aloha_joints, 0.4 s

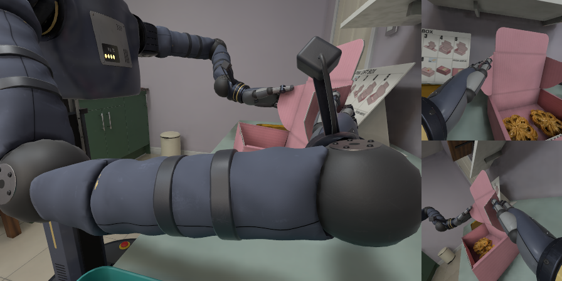R joints 34 19 -6 68 106 -87 -8, 552 -129 928, -49 84 -24, 81 54 23, 30, tips 56 104 74, 27 144 95, 4 153 102, -18 145 98, -40 124 85. L joints 92 53 -124 124 159 48 -21, 540 102 919, 40 -67 -62, -91 -22 -35, 29, tips 55 -104 74, 27 -143 98, 5 -153 102, -18 -144 98, -39 -120 88. Torso joints 646. Base. Camera 496 -507 1011, -22 94 -27, 97 24 1
[1.604, 0.928, -2.169, 2.168, 2.782, 0.830, -0.366, 0.30, 0.055, -0.104, 0.074, 0.027, -0.143, 0.098, 0.005, -0.153, 0.102, -0.018, -0.144, 0.098, -0.039, -0.120, 0.088, 0.587, 0.337, -0.105, 1.183, 1.851, -1.515, -0.143, 0.32, 0.056, 0.104, 0.074, 0.027, 0.144, 0.095, 0.004, 0.153, 0.102, -0.018, 0.145, 0.098, -0.040, 0.124, 0.085, 0.646, 0.000, 0.000, 0.000]

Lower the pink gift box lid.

[1.592, 0.920, -2.170, 2.196, 2.786, 0.869, -0.372, 0.25, 0.048, -0.108, 0.072, 0.027, -0.141, 0.100, 0.005, -0.153, 0.102, -0.017, -0.145, 0.098, -0.040, -0.123, 0.085, 0.548, 0.353, -0.098, 1.268, 1.816, -1.475, -0.163, 0.30, 0.055, 0.104, 0.074, 0.026, 0.143, 0.097, 0.004, 0.154, 0.102, -0.018, 0.145, 0.098, -0.040, 0.125, 0.084, 0.646, 0.000, 0.000, 0.000]
